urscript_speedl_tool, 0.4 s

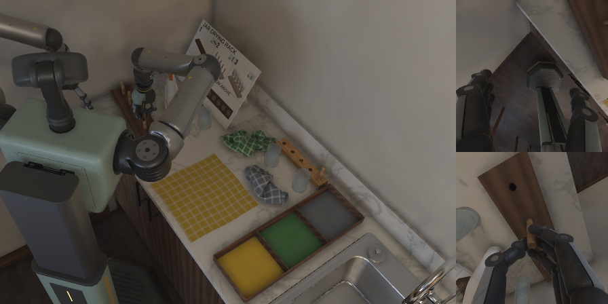R -245 1309 1284, -8 100 6, -98 -6 -18, 0, tips 0 -10 145, 23 3 146, 0 7 146, -23 -2 145. L -511 1226 1246, 0 100 0, 97 0 -22, 126, tips 0 76 145, 23 -74 147, 0 -74 147, -23 -74 147. Base. Camera 2320, 6 76 64, 100 -8 0

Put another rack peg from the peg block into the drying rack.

speedl(in_tool([0.000, -0.001, 0.027, 0.00, 0.00, 0.00]), a=5) # right
rq_move(255) # right
set_thumb([0.000, 0.000, 0.000]) # right
set_index([0.000, 0.000, 0.000]) # right
set_middle([0.000, 0.000, 0.000]) # right
set_ring([0.000, 0.000, 0.000]) # right
speedl(in_tool([0.000, 0.000, 0.000, 0.00, 0.00, 0.00]), a=5) # left
rq_move(0) # left
set_thumb([0.000, 0.000, 0.000]) # left
set_index([0.000, 0.000, 0.000]) # left
set_middle([0.000, 0.000, 0.000]) # left
set_ring([0.000, 0.000, 0.000]) # left
set_base([0.000, 0.000, 0.000])
